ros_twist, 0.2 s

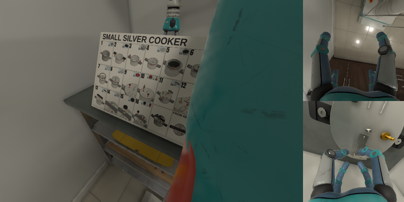R 339 -649 186, 0 0 -100, 92 -38 0, 35, tips 0 -24 123, 25 0 123, 0 24 123, -25 0 123. L 301 298 154, 0 0 -100, -50 -87 0, 126, tips 0 73 123, 73 0 123, 0 -73 123, -73 0 123. Base. Head -60 38. Camera 119 -75 295, 39 -68 -62, -87 -50 0

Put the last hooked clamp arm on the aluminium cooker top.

right_twist: {linear: {x: -0.006, y: 0.010, z: 0.011}, angular: {x: -0.01, y: 0.00, z: -0.10}}
right_gripper: {position: 0.035}
right_thumb: {thumb_x: 0.000, thumb_y: 0.000, thumb_z: 0.000}
right_index: {index_x: 0.000, index_y: 0.000, index_z: 0.000}
right_middle: {middle_x: 0.000, middle_y: 0.000, middle_z: 0.000}
right_ring: {ring_x: 0.000, ring_y: 0.000, ring_z: 0.000}
left_twist: {linear: {x: 0.000, y: 0.000, z: 0.000}, angular: {x: 0.00, y: 0.00, z: 0.00}}
left_gripper: {position: 0.126}
left_thumb: {thumb_x: 0.000, thumb_y: 0.000, thumb_z: 0.000}
left_index: {index_x: 0.000, index_y: 0.000, index_z: 0.000}
left_middle: {middle_x: 0.000, middle_y: 0.000, middle_z: 0.000}
left_ring: {ring_x: 0.000, ring_y: 0.000, ring_z: 0.000}
cmd_vel: {linear: {x: 0.000, y: 0.000}, angular: {z: 0.00}}
head: {pan: 0.00, tilt: 0.00}
